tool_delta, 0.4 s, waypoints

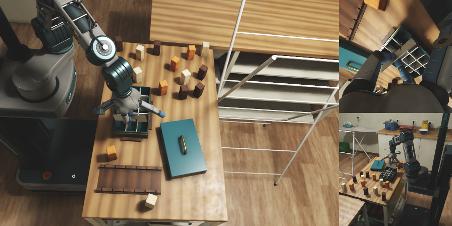R -66 884 481, 10 99 -1, 7 0 100, 0, tips 0 -9 157, 126 0 136, 0 8 156, -126 0 136. Base. Camera 1011, 9 87 49, 100 -10 0

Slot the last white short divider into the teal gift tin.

R500509503499500495500t500509495m500489493r500500500 B500500500
